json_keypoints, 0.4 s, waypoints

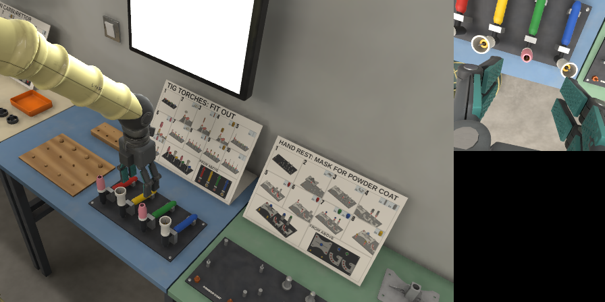R 553 -436 246, 0 0 -100, 0 -100 0, 73. Base. Camera 22 -1010 1026, 66 39 -64, 57 -81 10
{"arm": {"points": [552.8, -435.8, 366.5, 553.1, -389.9, 246.3, 553.0, -482.8, 246.7]}, "base": [0.0, 0.0, 0.000]}

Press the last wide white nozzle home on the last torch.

{"arm": {"points": [548.7, -399.7, 379.9, 548.7, -350.7, 260.0, 548.6, -448.1, 259.8]}}
